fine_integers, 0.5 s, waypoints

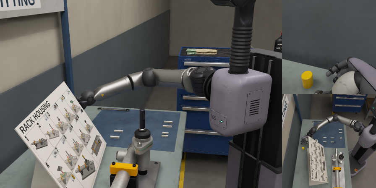R 625 -417 34, 48 53 -70, 74 -67 0, 23, tips 13 15 104, 13 64 105, 5 37 62, -8 34 55. Base. Camera 782 759 572, -41 -86 -31, -90 43 -1
62485,-41683,3448,-24163,-10675,-10149,2287,1280,1474,10417,1286,6386,10549,538,3655,6214,-846,3371,5541,0,0,0

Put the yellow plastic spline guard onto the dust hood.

65786,-38364,2470,-24166,-10666,-10152,2351,1291,1404,10419,1288,6412,10549,536,3662,6251,-846,3373,5573,0,5,-3
